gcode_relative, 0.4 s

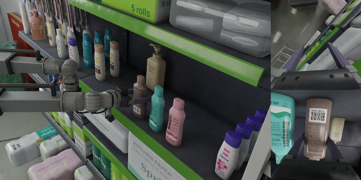R 983 91 1295, 72 65 -24, -67 74 0, 63. L 653 169 1115, 0 0 -100, 0 100 0, 80. Camera 1010 -786 1872, -6 84 -53, 100 9 3

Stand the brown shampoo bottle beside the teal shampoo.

T1 G91 G1 X0.7 Y1.0 Z-2.5 A-0.6 B0.7 C-0.1 S53.5
